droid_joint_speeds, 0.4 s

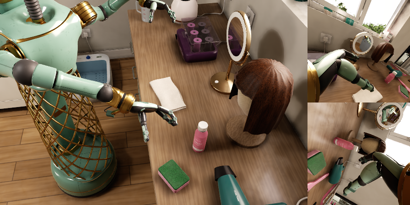R joints 115 8 43 74 30 21 -139, 608 -32 192, 82 -28 -50, 33 94 2, 81, tips 13 -10 103, 18 89 104, 3 90 105. L joints 137 136 83 123 99 61 -123, 314 383 260, 66 -66 -37, -71 -71 1, 81, tips 13 9 104, 18 -85 106, 3 -87 105. Torso joints 638. Camera 893 -435 866, -41 53 -74, 80 60 -1

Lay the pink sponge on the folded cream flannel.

[-0.07, 0.04, 0.04, -0.04, -0.17, -0.05, -0.02, 0.00, 0.000, 0.000, 0.000, 0.000, 0.000, 0.000, 0.000, 0.000, 0.000, 0.02, 0.02, 0.06, -0.04, 0.08, 0.04, -0.04, 0.00, 0.000, 0.000, 0.000, 0.000, 0.000, 0.000, 0.000, 0.000, 0.000, 0.000]
